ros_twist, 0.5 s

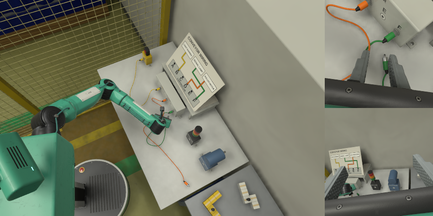R 466 -245 659, 81 56 -15, 55 -83 -11, 110. L 628 362 103, 33 55 -77, 86 -50 1, 32. Base. Camera 468 -140 1460, 10 38 -92, 99 -16 5

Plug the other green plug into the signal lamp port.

right_twist: {linear: {x: 0.000, y: -0.002, z: 0.000}, angular: {x: 0.00, y: 0.00, z: 0.00}}
right_gripper: {position: 0.110}
left_twist: {linear: {x: 0.031, y: -0.072, z: -0.087}, angular: {x: 0.00, y: 0.01, z: 0.46}}
left_gripper: {position: 0.032}
cmd_vel: {linear: {x: 0.000, y: 0.000}, angular: {z: 0.000}}
